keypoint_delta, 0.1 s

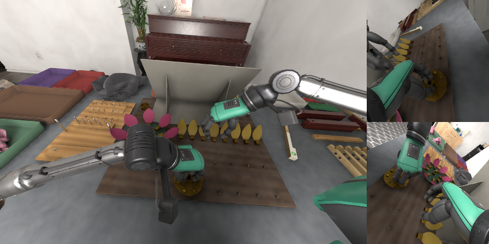R 128 312 260, 0 100 0, -99 0 12, 33, tips 15 23 125, 24 71 126, 6 71 125, -10 40 66, -21 40 59. L 40 381 146, 0 100 0, -93 0 -37, 16, tips 15 -31 124, 25 -62 126, 7 -61 125, -10 -42 56, -22 -42 51. Base. Camera 428, 4 70 71, 100 -6 0

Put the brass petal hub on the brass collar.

R500500500504500499495500500t500499500i500500500r500500499l500500500 L500499500514500506486500495t502485495i498509497m499507497r500499499l500500500 B500500500
